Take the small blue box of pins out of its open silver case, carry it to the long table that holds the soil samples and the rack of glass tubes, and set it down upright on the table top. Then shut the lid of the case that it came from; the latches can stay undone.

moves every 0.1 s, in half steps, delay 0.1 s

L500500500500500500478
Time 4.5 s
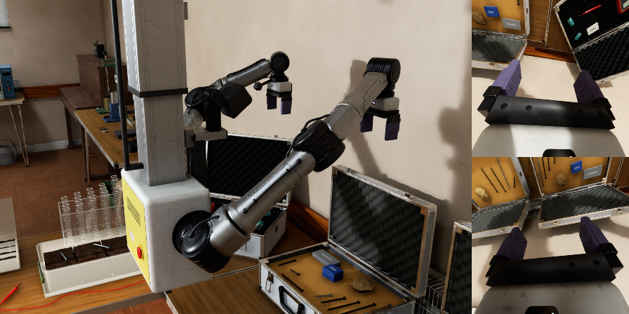C518 R600590586500600499458501591094e549583537 L540596698500600500458500591094e468588697

L502502499
L503506495500502500500
L507510489500506500500e498492494
L509514483500508500500e494484489
L515522473500512500500e496486488
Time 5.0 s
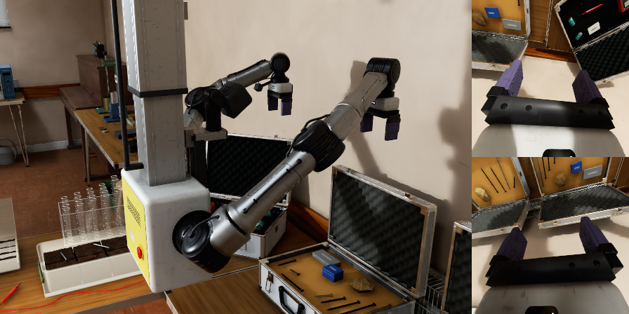C518 R600590586500600499458501591094e549583537 L541597697500600500460500592084e468587696

L518532468500516500500e502494493
L523540461500518500500e510504497
L527544453500522500500e517510499
L532552444500526500500e524514499
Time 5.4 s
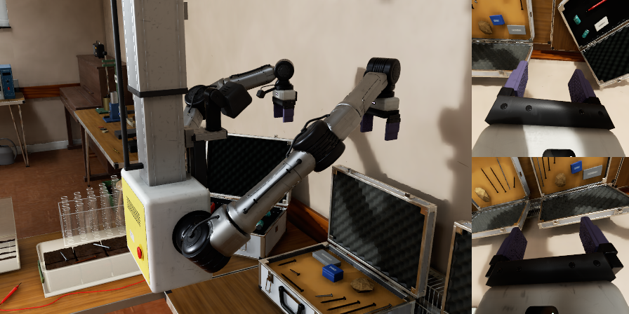C518 R600590586500600499458501591094e549583537 L545603690500600500470500595072e468586695

L536558439500528500500e528516496
L538562435500530500500e533518494
L539560433499530498500e537518489
L539560433499532498500e542518485
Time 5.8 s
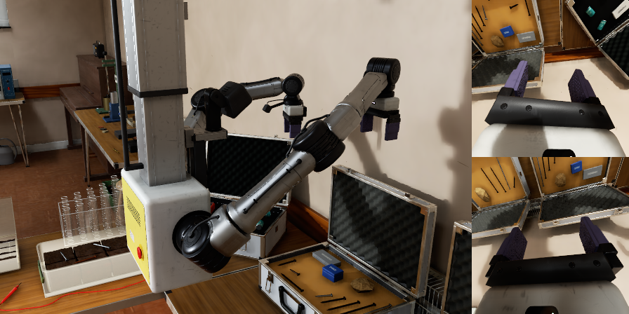C518 R600590586500600499458501591094e549583537 L552615677500600501490499599072e474589694

L538564435498532501500e543522484
L538564435500532500500e545522483
L535566434500530500500e546528484
L535566437500530500500e549536484
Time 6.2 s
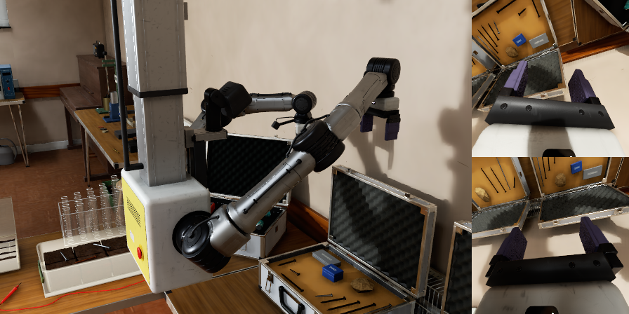C518 R600590586500600499458501591094e549583537 L560629663500600500514500599072e483593690

L536570439500532500500e551538480
L539572439499532498500e550536476
L537572440499530498500e547536473
L534574443500530500500e548538470
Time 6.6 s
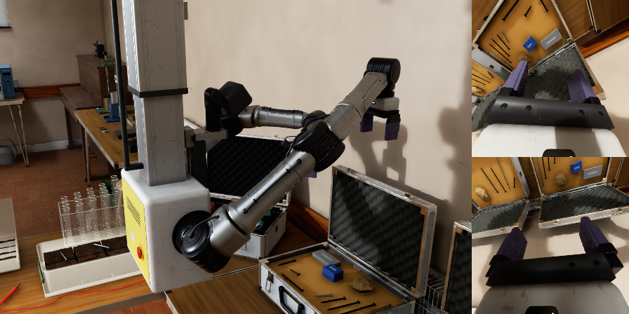C518 R600590586500600499458501591094e549583537 L568644650500600500536500593072e494601686

L532574444500532500500e545540470
L532574447500532500500e542540469
L530578448499530498500e542544469
L527582451499530498500e539546469
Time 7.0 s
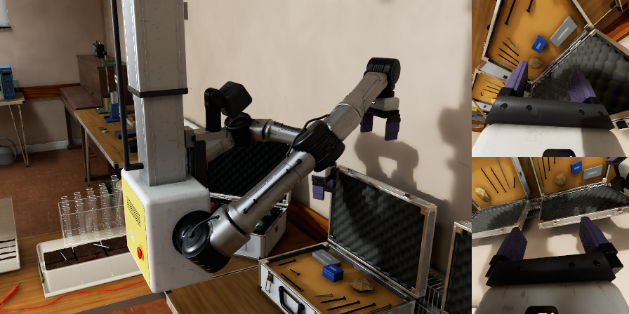C518 R600590586500600499458501591094e549583537 L575660638500600500556500583072e504609679

L525586455500530500500e538550468
L525586460500530500500e535556470
L521590466500532500500e529554472
L516586472500526500500
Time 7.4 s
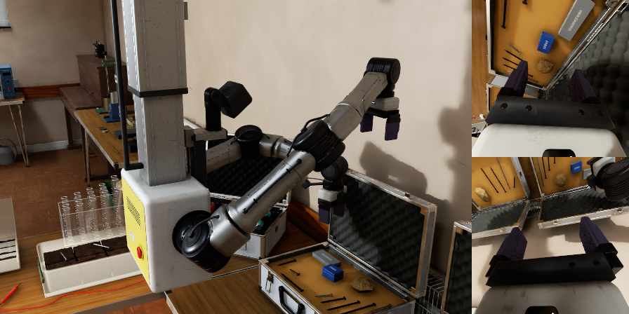C518 R600590586500600499458501591094e549583537 L580678628500600500574500568072e512620672

L514578476499518498500
L510568484500510497500
L504562489
L502550496500502500500
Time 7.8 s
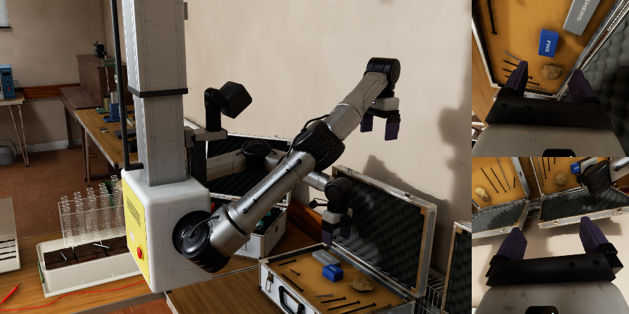C518 R600590586500600499458501591094e549583537 L583695623500600500583500556072e517631667

L502540499
L503528500e503512495
L502518499
L502508499
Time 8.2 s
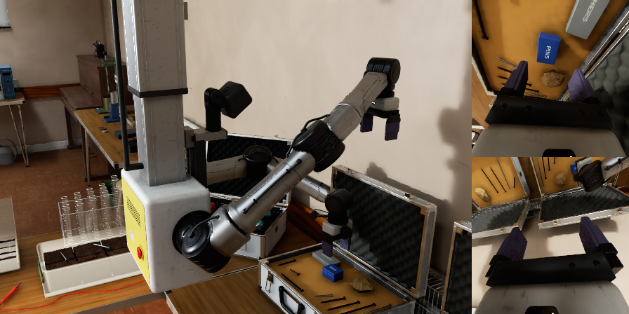C518 R600590586500600499458501591094e549583537 L584704622500600500583500555072e518636666

hold
hold
hold
L498504501
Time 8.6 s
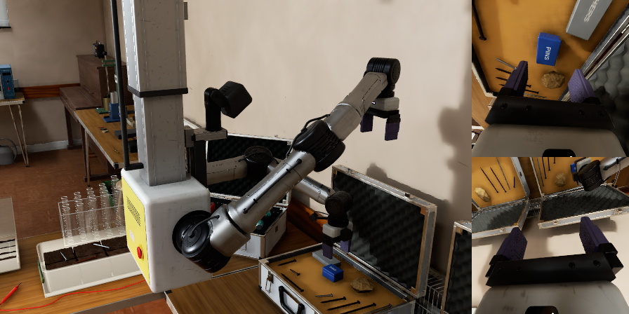C518 R600590586500600499458501591094e549583537 L584705622500600500583500555072e518637666

L498510501
L498520501
L497528500
L497536500
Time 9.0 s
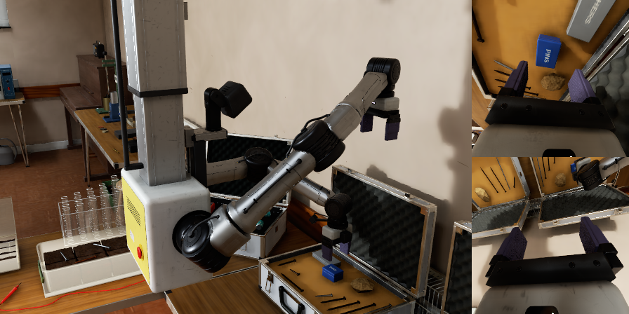C518 R600590586500600499458501591094e549583537 L583708622500600500583500555072e518638666

L498540501
L498540501
L496540501e503518495
L497540500
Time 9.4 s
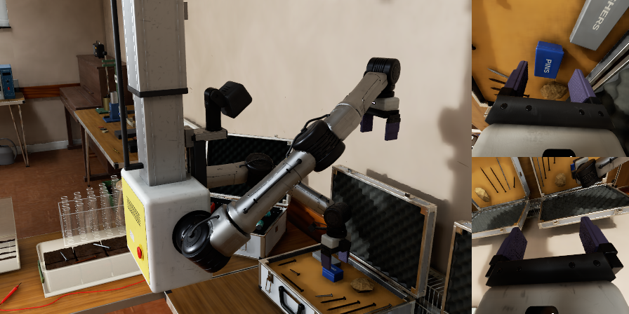C518 R600590586500600499458501591094e549583537 L583716622500600500583500555072e519643666

L497538500
L497538500
L498534501
L498526501
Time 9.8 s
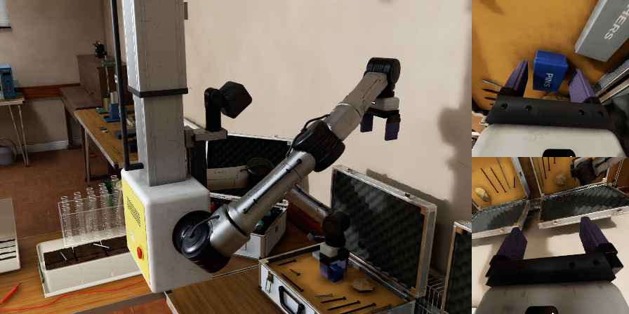C518 R600590586500600499458501591094e549583537 L582724622500600500583500555072e519647665

L500514500
L500506500
hold
hold
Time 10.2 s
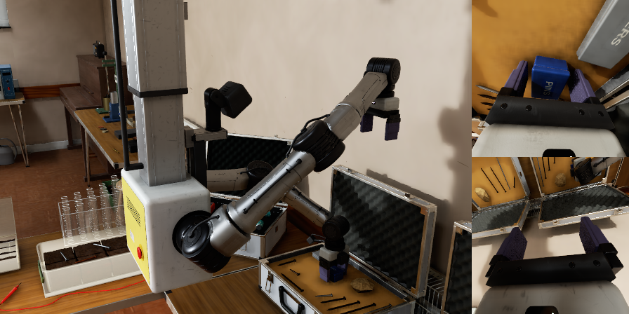C518 R600590586500600499458501591094e549583537 L582727622500600500583500555072e519650664

hold
L500500500500500500496
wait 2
L500500500500500500496
hold
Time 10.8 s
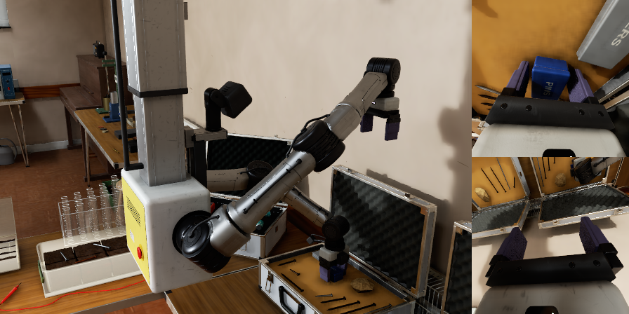C518 R600590586500600499458501591094e549583537 L582727622500600500583500555068e519650664

L500500500500500500496
hold
L500500500500500500496
hold
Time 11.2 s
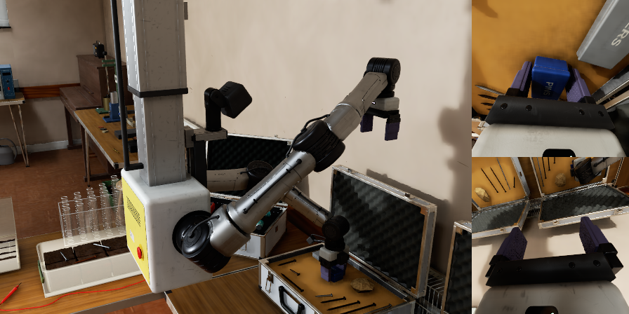C518 R600590586500600499458501591094e549583537 L582727622500600500583500555060e519650664

L500500500500500500496
hold
L500500500500500500496
hold
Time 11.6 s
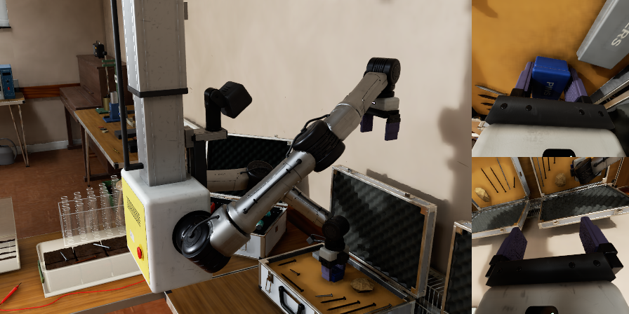C518 R600590586500600499458501591094e549583537 L582727622500600500583500555052e519650664

L500500500500500500496
hold
L500500500500500500496
hold
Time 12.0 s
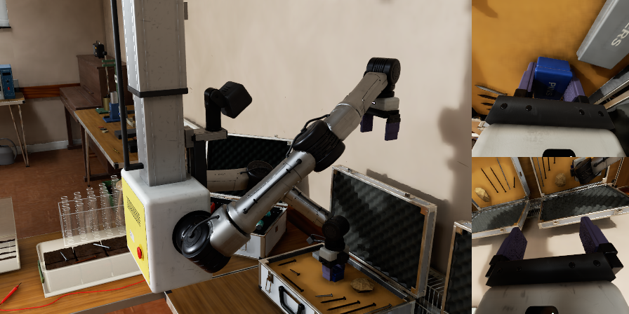C518 R600590586500600499458501591094e549583537 L582727623500600500583500555046e519650664

L500500500500500500496
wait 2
L500494500
L500490500
L498482501
L497474502
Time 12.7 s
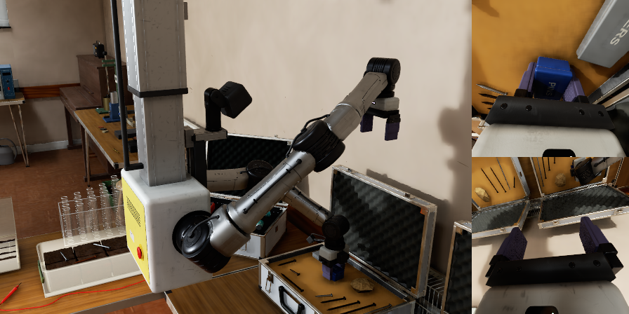C518 R600590586500600499458501591094e549583537 L582726622500600500583500555045e519649665

L494464505
L488458507e492464519
L476452511e488454527
L464450513500498500500
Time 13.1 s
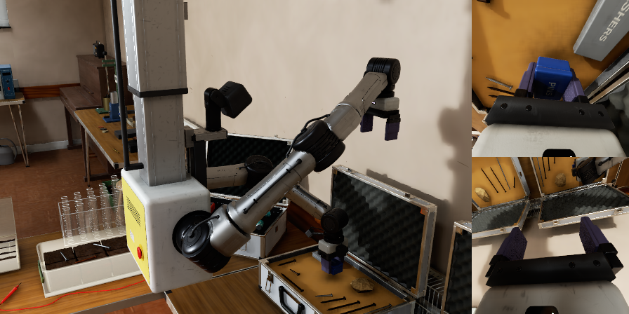C518 R600590586500600499458501591094e549583537 L581719623500600500583500555045e518644668

L448454521500494500500
L435458528500490500500
L423466535500486503500
L413476538500484503500e453460563
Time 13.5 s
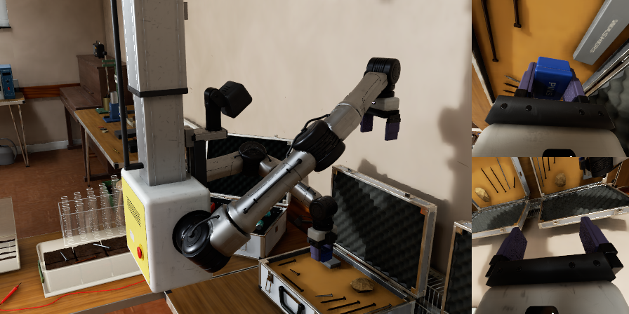C518 R600590586500600499458501591094e549583537 L570709628501600500581499559045e512634678

L408484542500484503500e445464566
L408490544500484500500e443470563
L411496545500484500500e440480563
L409500546500482503500e437484559
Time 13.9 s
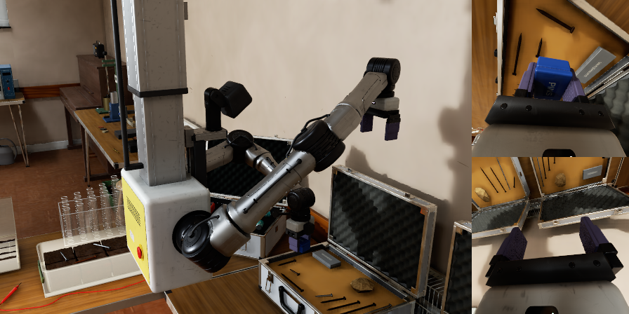C518 R600590586500600499458501591094e549583537 L552705636501600500574499568045e501626692

L409504546500482503500e435488556
L409508549500484500500e431492554
L409510549500484500500
L410512548501484502500
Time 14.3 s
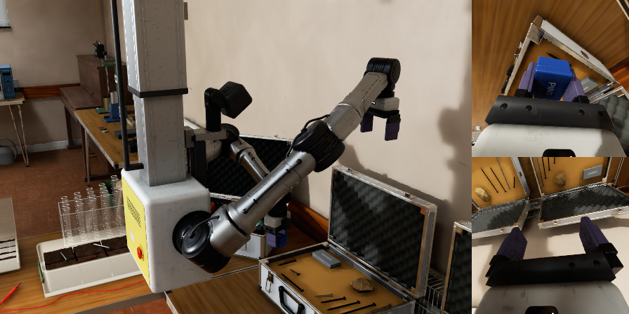C518 R600590586500600499458501591094e549583537 L533706646501600500565499576045e487624704

L410514548500484503500
L410516548498484501500e407534553
L410520548500484500500e396546556
L412526546501484502500e393560548
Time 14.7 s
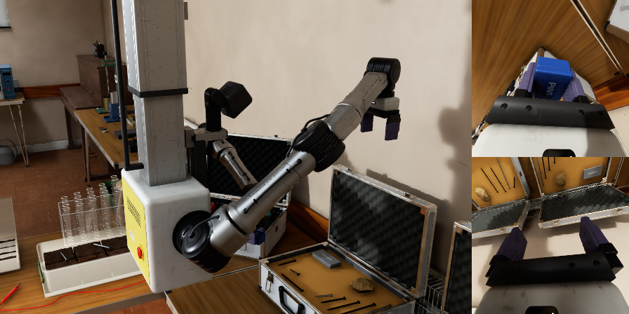C518 R600590586500600499458501591094e549583537 L514709656501600499555500583045e469627716

L416528546501482502500e390556538
L417532547500482500500e380560528
Re500496497 L414530550500484500500
L413532548500484500500e371542510
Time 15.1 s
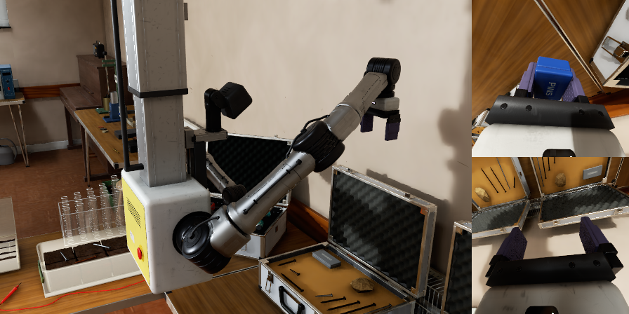C518 R600590586500600499458501591094e549583538 L496715666501600500544500590045e445639725

L417534547501484502500e369540499
L417538547501484502500
L423538548500484500500
L426542548500484500500
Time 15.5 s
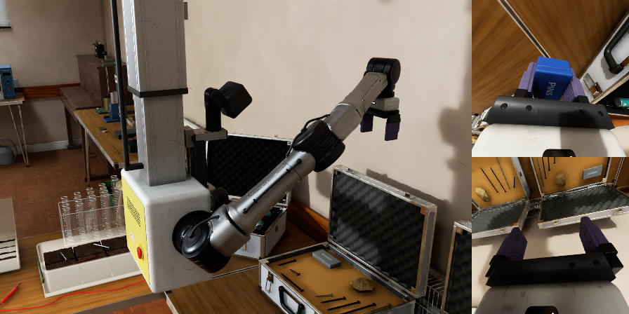C518 R600590586500600499458501591094e549583537 L478722677500600500533500594045e417647725

L433550545
L442554536
L454552529
L463550524
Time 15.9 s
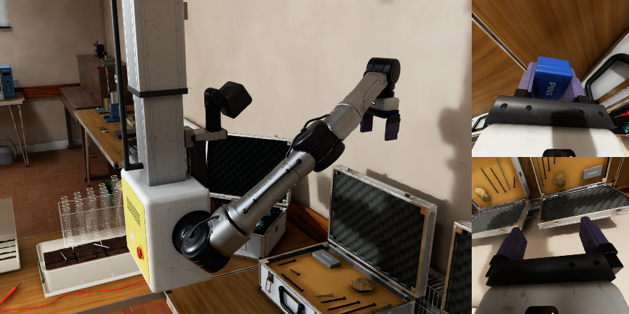C518 R600590586500600499458501591094e549583537 L463732686500600500527500596045e397650719

L475548517
L483544511
L489538506
L493530501
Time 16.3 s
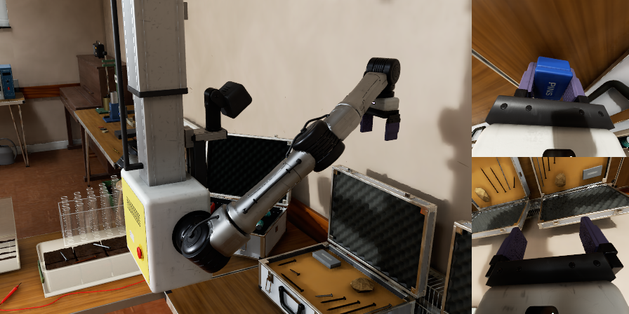C518 R600590586500600499458501591094e549583537 L457743690500600500527500596045e395650719

L496518501
L500510500
L500506500
hold
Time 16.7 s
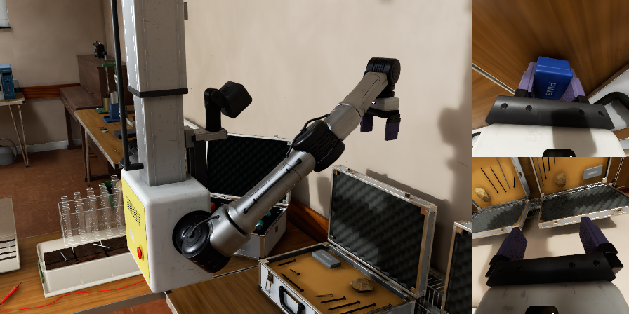C518 R600590586500600499458501591094e549583537 L456747690500600500527500596045e398651720

hold
hold
L501500502
L501506502
L500508500
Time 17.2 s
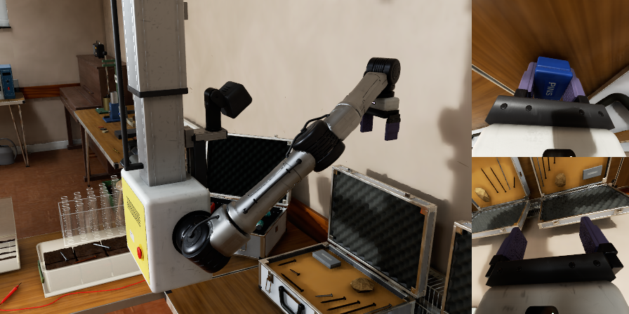C518 R600590586500600499458501591094e549583537 L456748690500600500527500596045e398651720

L499508498
L500506500
hold
L501504502
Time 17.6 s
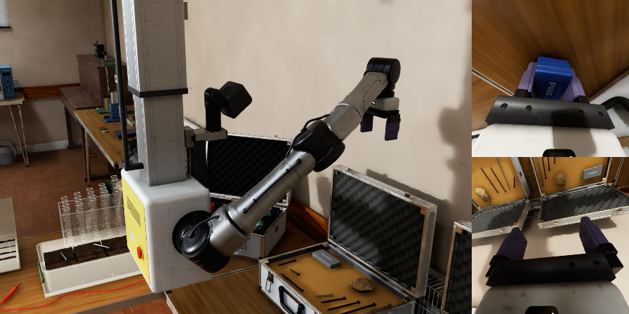C518 R600590586500600499458501591094e549583537 L456749690500600500526500596045e399652720

L500506500
L500506500
L500506500
L500506500
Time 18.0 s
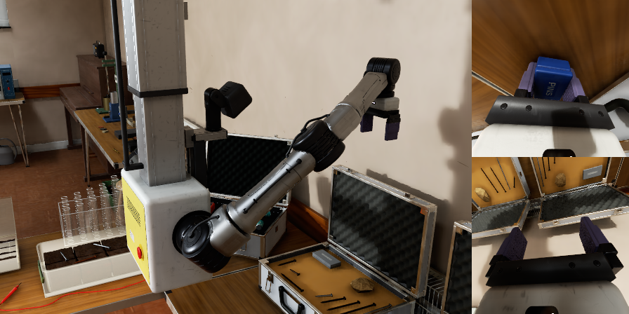C518 R600590586500600499458501591094e549583537 L456751690500600500527500596045e400652720

L500504500
L500504500
L499504498
L499504498e498504497
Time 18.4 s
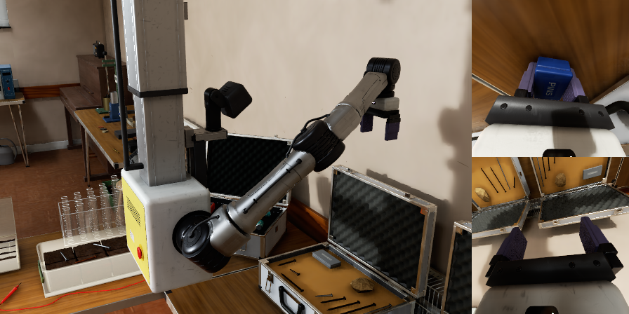C518 R600590586500600499458501591094e549583537 L456752690500600500527500596045e401652721

L500500500
hold
hold
hold
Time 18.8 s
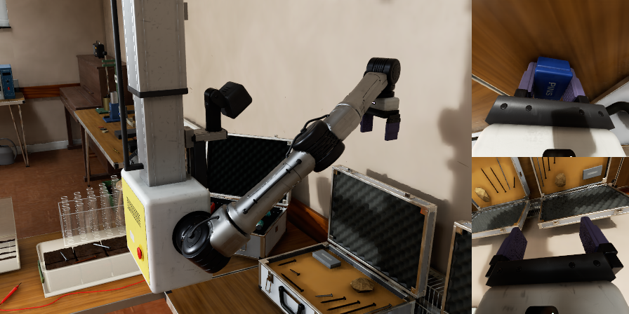C518 R600590586500600499458501591094e549583537 L456752690500600500527500596045e401653721

hold
hold
L499500498500500500527
hold
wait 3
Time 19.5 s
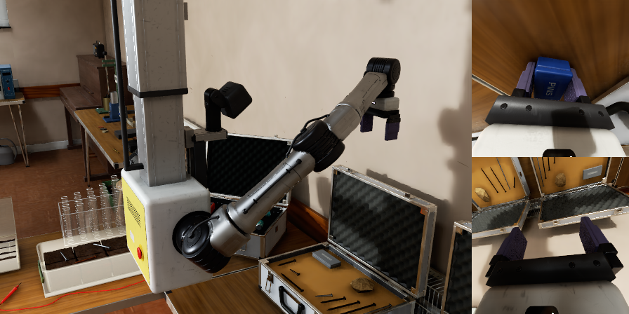C518 R600590586500600499458501591094e549583537 L456752690500600500527500596054e401653721

hold
hold
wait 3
L500494500
L500484500
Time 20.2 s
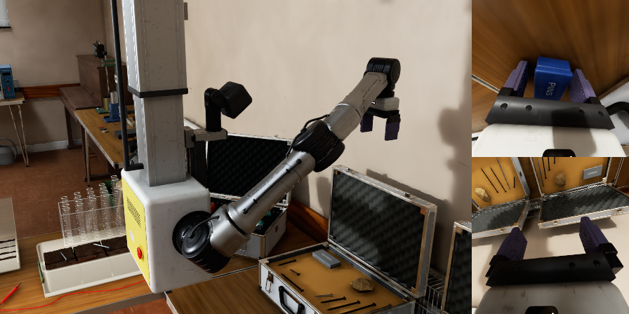C518 R600590586500600499458501591094e549583537 L456752690500600500527500596072e401653721

L500468500
L501454502
L502442503
L507432505
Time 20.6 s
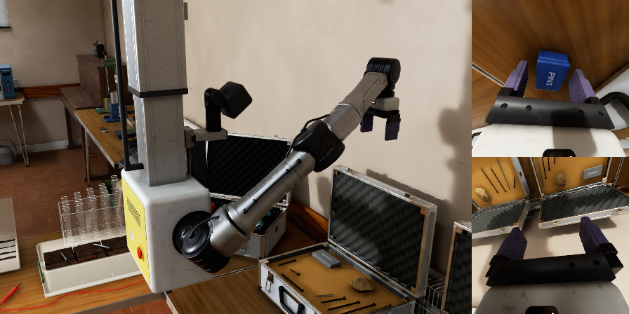C518 R600590586500600499458501591094e549583537 L456745690500600500526500596072e396651719

L512428506
L518428506
L523430510
L528432513
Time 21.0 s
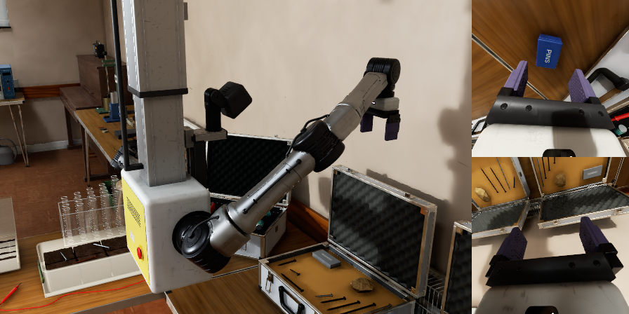C518 R600590586500600499458501591094e549583537 L458730691500600500527500596072e389648716

L535436516
L542440518
L546444520
L546448520
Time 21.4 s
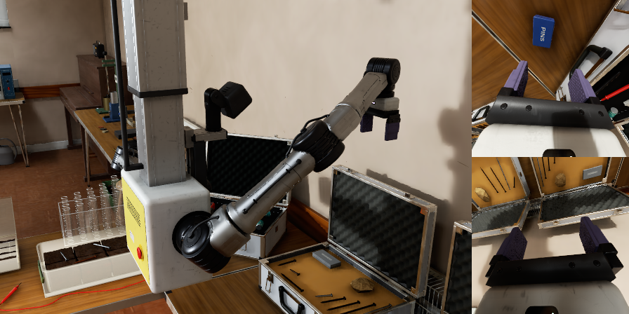C518 R600590586500600499458501591094e549583537 L465716694500600500527500596072e390647716

L542456515
L537464512
L526476507
L515484506
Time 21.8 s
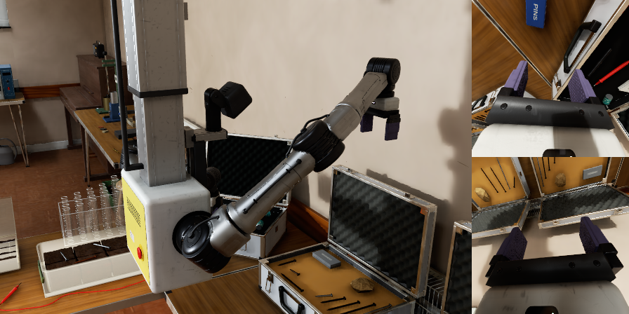C518 R600590586500600499458501591094e549583537 L474707698500600500527500596072e396647719

hold
L500498500
hold
hold
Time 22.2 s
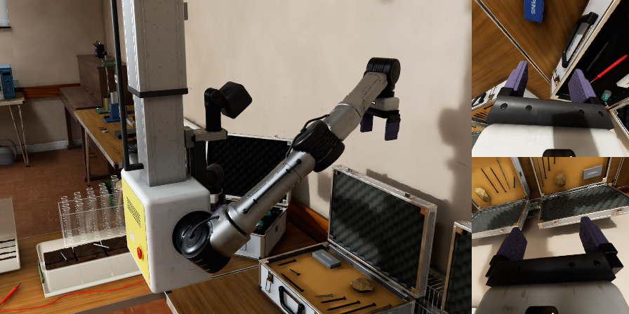C518 R600590586500600499458501591094e549583537 L476705698500600500527500596072e398647720

R501502502500502500468
R502504506502504499500
R504508512502508499500
R507512515504514499500
R510516523504518499500
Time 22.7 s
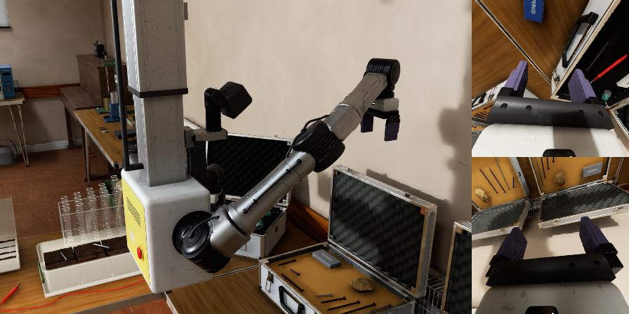C518 R601591588501600500461501592094e549583538 L476705698500600500527500596072e398647720

R512520529506522498500
R513526536508528497500
R514530540510532497500
R518532542510534497500
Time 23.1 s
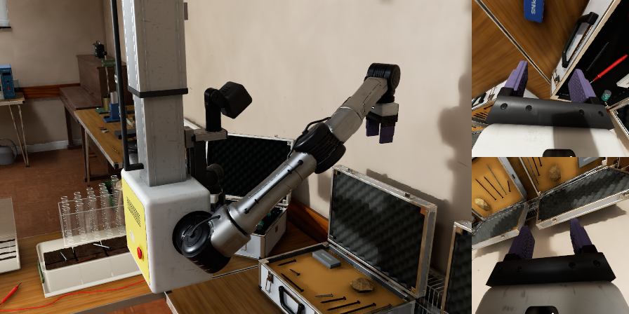C518 R603595594502600504477497597062e550585540 L476705699500600500527500596072e398647720

R521532542510536497500
R521532542510536497500
R519534541509536495500
R519536541509536495500
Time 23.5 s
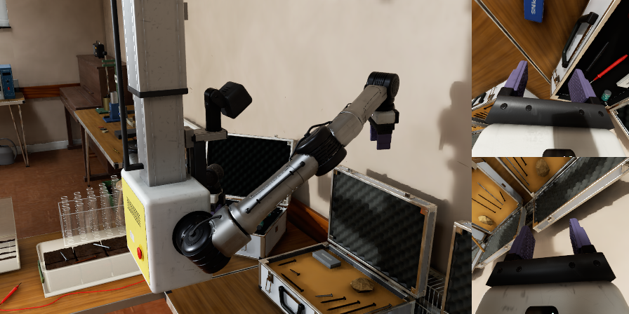C518 R607602603506599510503490599062e552588544 L476705698500600500527500596072e398647720

R519536541510536497500
R520538538510534497500
R520540538509534495500
R518538536509536495500e501508517
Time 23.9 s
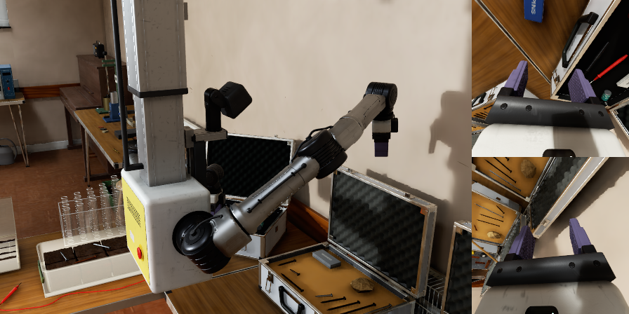C518 R611610612512598514529483594062e554592548 L476705698500600500527500596072e398647720

R518540536510536497500
R517540535510536497500
R517542535510536497500
R518540532509536495500
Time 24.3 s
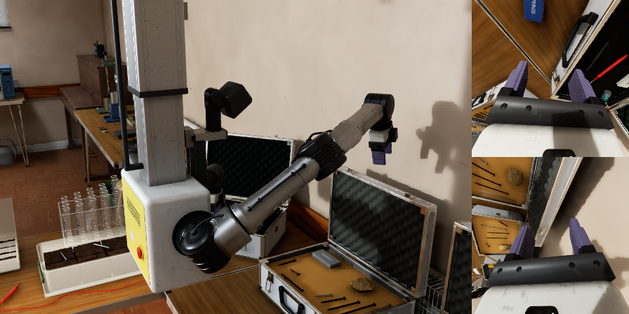C518 R615619620519597517552476582062e554595552 L476705698500600500527500596072e398646720

R518542532509536495500
R515542529510534497500
R516544523510532497500
R514540517508528497500
